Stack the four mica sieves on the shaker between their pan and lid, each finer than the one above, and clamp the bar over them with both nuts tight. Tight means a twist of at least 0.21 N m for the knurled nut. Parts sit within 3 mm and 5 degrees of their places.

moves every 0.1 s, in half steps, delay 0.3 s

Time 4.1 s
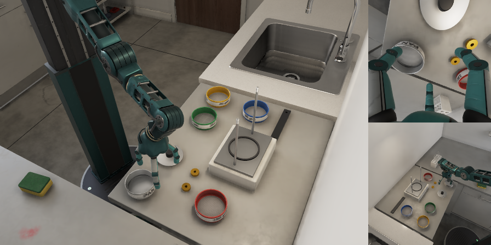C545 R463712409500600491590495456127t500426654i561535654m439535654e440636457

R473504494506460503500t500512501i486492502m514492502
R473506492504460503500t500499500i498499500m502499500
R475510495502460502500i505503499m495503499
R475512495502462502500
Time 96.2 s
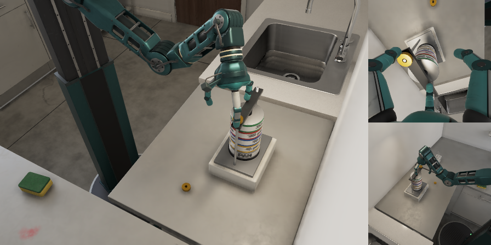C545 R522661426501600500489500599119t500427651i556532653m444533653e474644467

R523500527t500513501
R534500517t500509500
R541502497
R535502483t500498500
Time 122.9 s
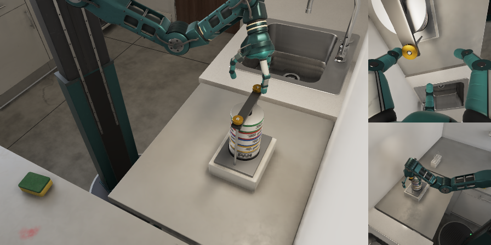C545 R544661458500600500473500596117t500429652i556533653m444533653e484638486

R496502530t500508501
R504500529t500512502
R517500526t500514502
R533500525t500515502
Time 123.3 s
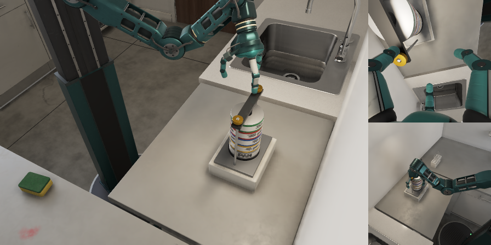C545 R537661461500600499475501597122t500423651i556533653m444533653e481644488

R549500525t500510501
R562502523
R551506497t500498500
R534502472t500495500
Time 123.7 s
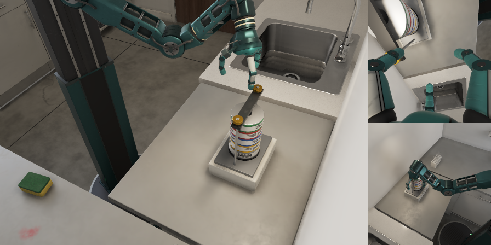C545 R537661464499600500477500597113t500436652i556533653m444533653e482642489

R508498455
R491496448
R476498454
R472500466
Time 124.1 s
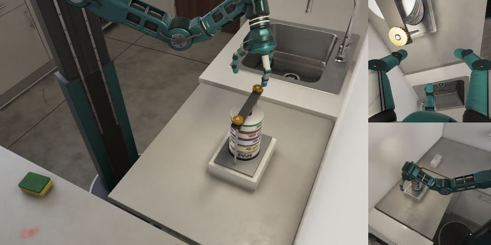C545 R549662465499600500474500597112t500438653i556533653m444533653e486636489

R480502483
hold
R498500502
hold
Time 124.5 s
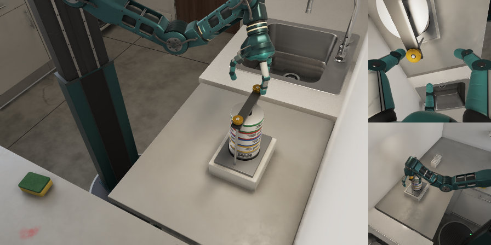C545 R544661455500600500474500597113t500435653i556533653m444533653e484638484

hold
hold
hold
R502502498
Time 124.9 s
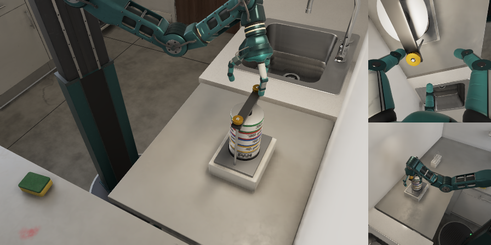C545 R544661455500600500474500597113t500435653i556533653m444533653e484638484

hold
hold
hold
R499498490500484500500t500506500i496498500m504498500
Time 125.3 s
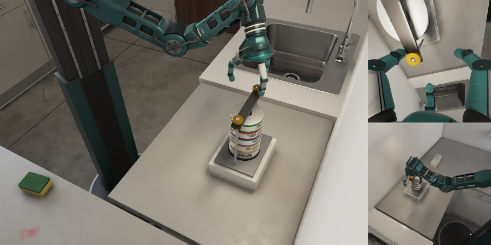C545 R544662455500600500474500597113t500435653i556533653m444533653e484638484

R499498480500468500500t500508500i494496500m506496500
R498498473500460500500t500512500i490494500m510494500
R499496476500460500500i490494500m510494500
R505498476500460498500i490494500m510494500
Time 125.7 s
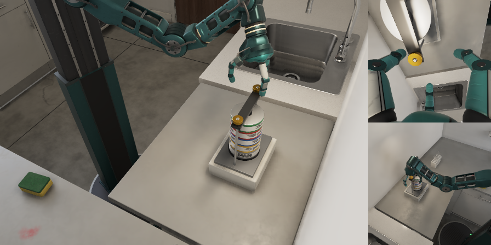C545 R544661454500600500467500594109t500438653i555532653m445532653e484638483

R509502479500462498500t500503500i490494498m510494498
R511508481500462500500t500504499i490494493m510494493
R512514485500460500500t500508499i490494489m510494489
R510518489500460500500t500511492i489494486m511494486
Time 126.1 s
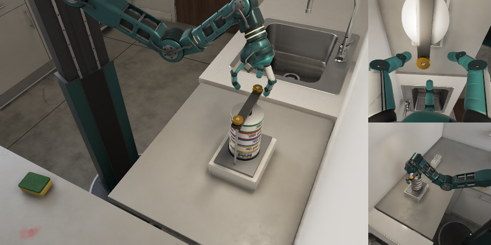C545 R544661449500600500441500581084t500448653i543525653m457525653e482640479

R503518494500464500500t500512489i490494490m510494490
R500512498500478498500t500512487i490495495m510495495
R500508500500500498500t500511491i491495499m509495499
R500504502500544500500t500508495i490494500m510494500
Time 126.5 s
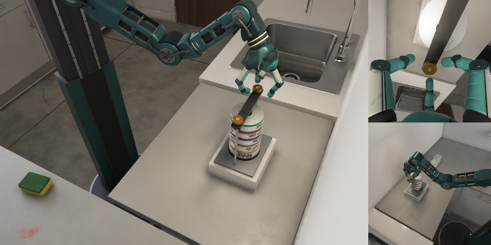C545 R546664446500600500421500561055t500459648i529517639m471517639e480641476

R500502502502584500500t500506498i495497500m505497500
R502498502500604500500t500505499i495497499
R502498500498610500500t500504500i500500499m500500499
R502500498498612500500t500504500
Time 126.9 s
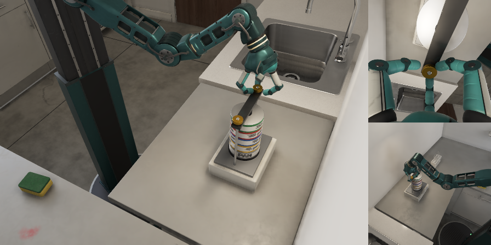C545 R546666446500600500430500571031t500472637i519511637m481511637e479642476

R504500499500608500500t500501500i503502499m497502499
R502498498500594502500t500499500i504502499m496502499
R500496498500576502500t500498500i504502499
R500498500498566500500m499501500
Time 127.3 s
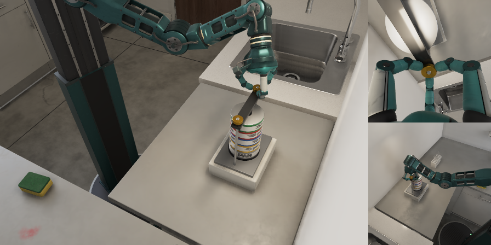C545 R546666446501600501510499599028t500477637i519511637m481511637e487629479

R498498500498528500500i501500500
R498500500500478500500
R498502500502444502500
R500500500500428500500
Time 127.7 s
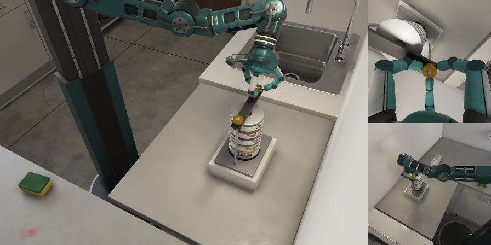C545 R547665446500600500552500586034t500475637i523513636m478513636e492617478

R500500502500412500500i499500500
R498502502500398500500
R498500500500392500500
R498500498500390500500
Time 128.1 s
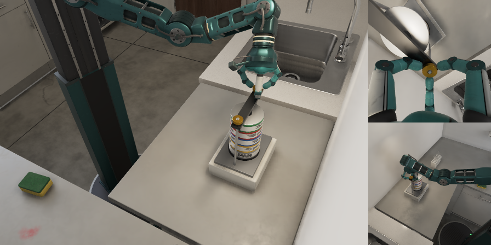C545 R547665446500600500513500599034t500475637i522513636m478513636e489626479

R498500498500390500500t500503498i497498498m503498498
R498500498500408498500t500501500i499500500m501500500
R498500498500448498500t500505500i496498500m504498500
R500500498500500500500i497498501m503498501
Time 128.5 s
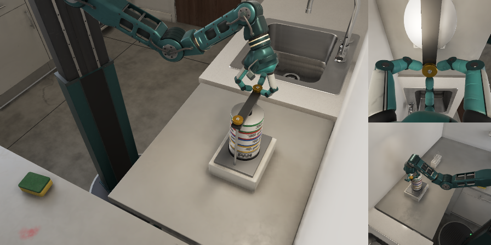C545 R546665446499600500439500579034t500475637i522513636m478513636e482639478

R500500502500556500500t500504500m504498500
R500500502500594500500t500500499i499499499m502499499
R500500502500608500500t500507495i490494493m510494493
R500500502500610500500t500513491i482490486m517490486
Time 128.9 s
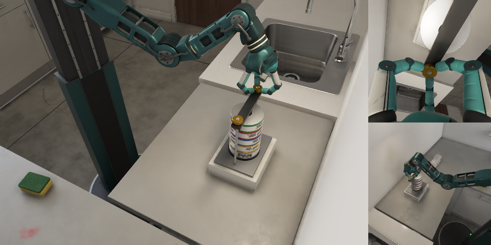C545 R546665446500600500422500562027t500479637i519511636m481511637e479642475

R500500500500612500500t500516489i479488483m520488483
R500498500498606502500t500510494i487493491m512493491
R500496500498588502500t500501500i498499500m502499500
R502496500500574500500t500498501i501501501m499501501
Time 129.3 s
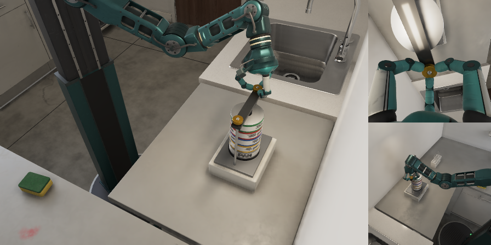C545 R546666446500600501486499599023t500480635i517510635m483510635e484636479

R500498500500560500500t500498500i502501500m498501500
R500498500500514500500t500498500i502501500m498501500
R500500500500466500500t500498500m498501500
R498500502500440500500
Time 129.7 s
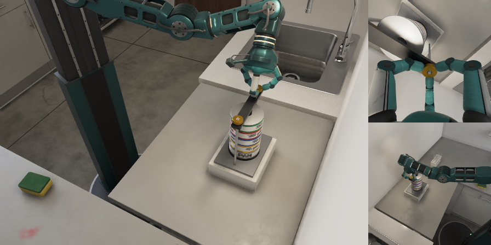C545 R546665446501600500546500589027t500478636i519511636m482510636e491620478

R498500500500424500500
R498500500500406500500m499501500
R498502500500394500500i501500500
R498502498498390500500t500501500i500500501
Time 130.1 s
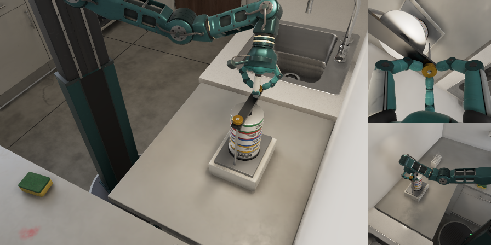C545 R546665446500600500524500597031t500476636i520512636m480511636e490624479

R498500498498390500500t500502500i498499500m502499500
R500500500500392500500t500504499i495497498m505497498
R500500500500418500500t500505501i496498500m504498501
R500500498t500501501i501500500m503498501
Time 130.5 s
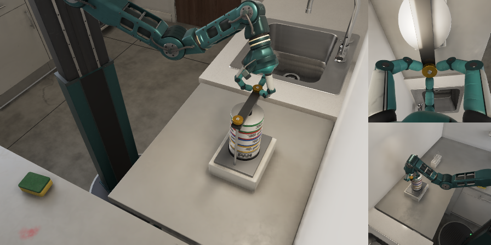C545 R546666446500600500451500587032t500476636i521512637m479512636e483638478

R500500500500518500500t500502498i495497497m503498498
R500502500502570500500t500509493i486492490m513493490
R500502500502600500500t500515489i479488484m520489483
R500498500500610500500t500515490i480488484m520489484
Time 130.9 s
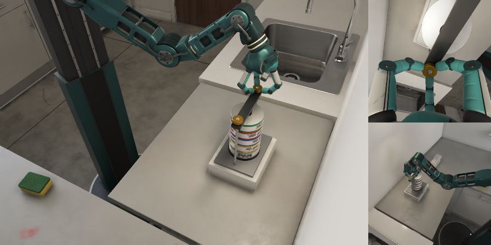C545 R546665446500600500421500561027t500478637i519511636m482510637e479642476

R500498500498610500500
R500496500498610500500i481489485m519489485
R500496500498600500500t500512492i483490487m517490487
R500496500500584502500t500509495i487492491m513493491
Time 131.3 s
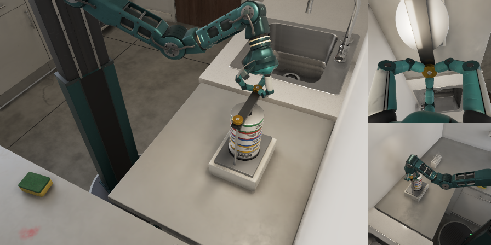C545 R546666446500600501474499596023t500480635i517510635m484509634e483637478

R502496500500572500500t500510494i486492490m514492490
R500496500500556500500t500512492i483490487m517490487
R500496500500532500500t500514491i481489486m518489485
hold
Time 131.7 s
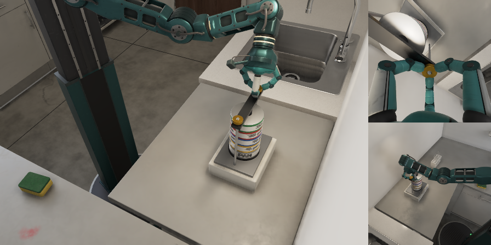C545 R546666446500600500539500592023t500480635i517510635m484509635e490623479

hold
Rm518490486
Rt500508495i488493493m512493492
Rt500501499i497499499m503499499
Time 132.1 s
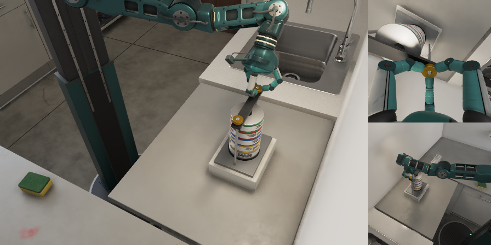C545 R546666446500600500556500583023t500480635i517510635m484509635e493611477

R500498502500490500500t500499500i501500500m499500500
R500500502500466500500t500499500
R500500500500444500500t500499499i501500499m499501499
R498500500500432500500t500498499i501501499m499501499
R498500502500416500500
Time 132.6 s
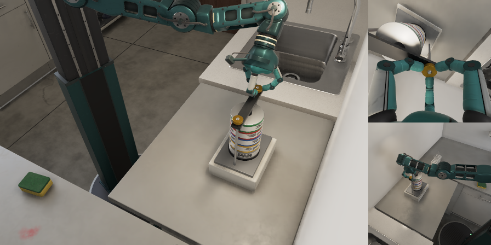C545 R546665446500600500552500586026t500478636i519511636m482510636e492613478

R498502502500402500500
R498502500500392500500
R498500498500390500500t500500502i500500502m499501502
R498500498500390500500t500502500i498499499m501499500
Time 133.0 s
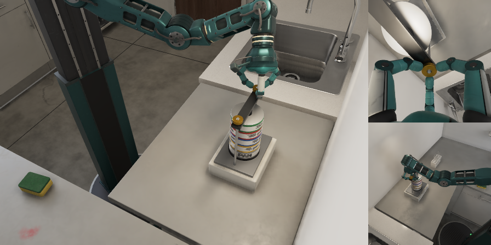C545 R547665446500600500500500600029t500476635i520512635m481511635e488629479

R500500498500398498500t500505498i494497497m505497497
R500500498500436498500t500511495i487493492m513493492
R500500498500484498500t500515492i481489486m518490487
R500500500500542500500t500514491i481489485m519489486
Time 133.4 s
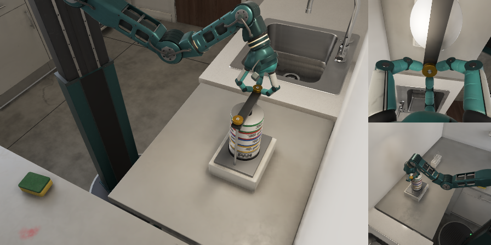C545 R546665446499600500429499570029t500477636i520511636m481511635e481640477

R500500500500584500500
R500500500500606500500t500514491
R500500500500612500500i480489485m519489485
R500500500500614502500
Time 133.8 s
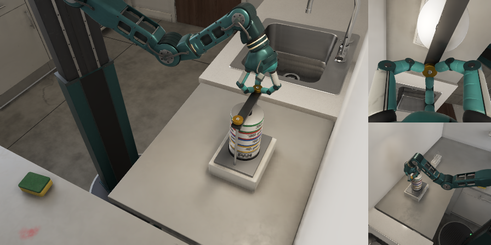C545 R546665446500600500430500571024t500480635i518511635m483510634e479642476

R500498500500610502500t500511493i485492489m514492489
R500496500498596500500t500504498i495497497m505497497
R496496499500580502500t500501500i500500501m499501500
R498496500500570500500t500499500i501501500m498501500
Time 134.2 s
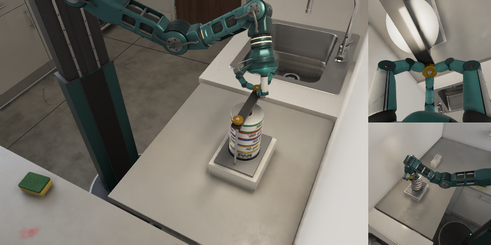C545 R547666446500600501499499600023t500479635i518510634m485509634e485633479

R498498500500532500500t500498500i501501500m498501500
R498500502500480500500t500498499i501501499
R498500502500446500500
R498500500500428500500
